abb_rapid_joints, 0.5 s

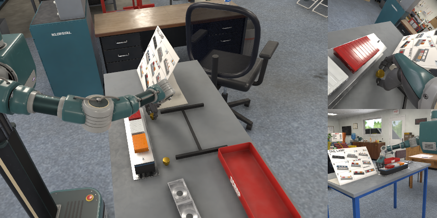R joints 74 10 -93 55 118 -65 -79, 563 94 28, 0 0 -100, -38 92 0, 30, tips 15 25 124, 24 70 125, 5 70 124, -10 43 56, -22 42 51. Torso joints 733. Base. Camera 569 -887 828, 4 78 -62, 99 -9 -5
MoveAbsJ [74.4,10.4,-92.8,55.1,117.6,-65.3,-78.7], vmax, fine, tool0;
g_MoveTo 29.5;
Set_thumb [15.0,25.4,123.9];
Set_index [24.3,70.2,125.2];
Set_middle [5.0,69.8,124.4];
Set_ring [-9.8,42.5,56.5];
Set_little [-21.7,41.6,51.2];
Set_torso [733.2];
Set_base [0.0,0.0,0.0];

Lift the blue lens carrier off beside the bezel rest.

MoveAbsJ [74.6,10.5,-92.7,55.4,117.6,-65.4,-78.4], vmax, fine, tool0;
g_MoveTo 45.6;
Set_thumb [15.0,16.5,123.9];
Set_index [23.3,77.2,125.2];
Set_middle [6.0,76.8,125.5];
Set_ring [-9.7,41.0,63.1];
Set_little [-20.7,39.7,57.2];
Set_base [-0.1,0.0,0.0];
